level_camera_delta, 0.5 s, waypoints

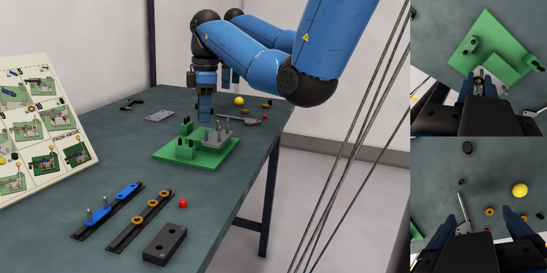R 103 258 1190, 0 100 0, 42 0 91, 94. L 4 263 799, -1 100 -1, -11 1 99, 21. Base. Camera 379, 1 37 93, 100 -3 0

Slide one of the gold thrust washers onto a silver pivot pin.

R500500500 L541502589501522500497 B500500500
